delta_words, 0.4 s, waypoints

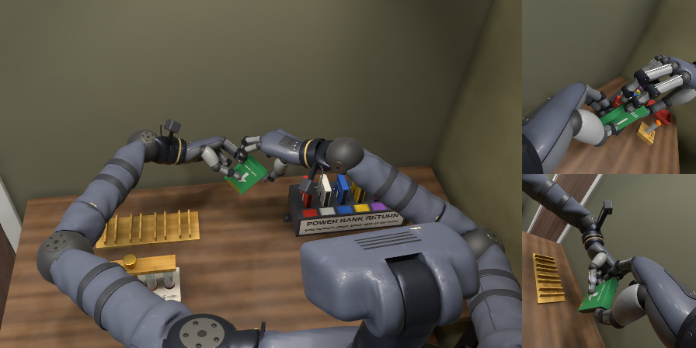R 19 806 807, -43 87 24, -75 -50 43, 52, tips 15 14 124, 24 79 126, 6 82 125, -10 41 65, -22 40 59. L -16 842 826, 77 47 -42, -49 2 -87, 10, tips 14 -36 123, 23 -60 125, 4 -60 124, -10 -43 56, -22 -42 51. Camera 1039, 3 72 70, 100 -4 0

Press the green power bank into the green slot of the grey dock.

R right 0 close 20t503538489i498477495m500478494r500500495l501501496 L left 1 up 1 away 1 tipaway 0 open 3t500503500i500498500m500498500r500500500l501501501
